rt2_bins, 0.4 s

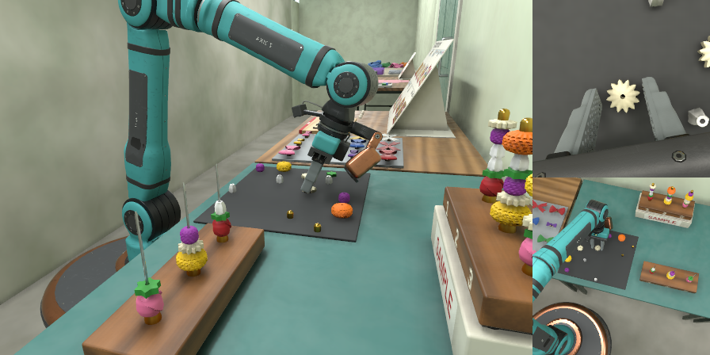R 554 -217 27, -37 6 -93, 16 99 0, 40. Camera 582 -982 301, -15 93 -32, 99 15 -4

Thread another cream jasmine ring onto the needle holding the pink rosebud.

0 128 128 126 130 128 128 172
